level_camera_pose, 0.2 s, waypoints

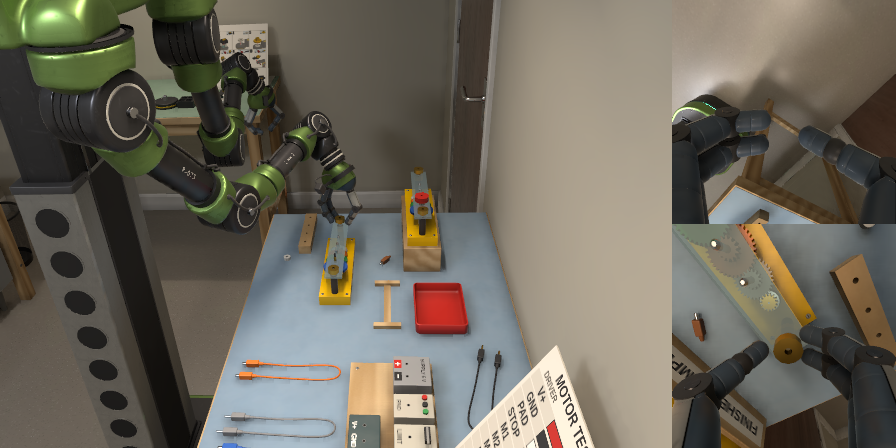R -27 753 1293, 0 100 -1, -84 0 54, 27, tips 0 -22 145, 12 22 147, -12 22 147. L -267 710 1789, 0 100 0, 89 0 46, 22, tips 0 20 130, 12 -19 130, -12 -19 131. Base. Camera 851, -3 51 86, 100 5 0
R493688573500600499416500554027t500500500i500500500m500500500 L433677697500600500589500546022t500500500i500500500m500500500 B500500500

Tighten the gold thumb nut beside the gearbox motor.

R493688573499600500407499536031t500498500i500502500m500502500
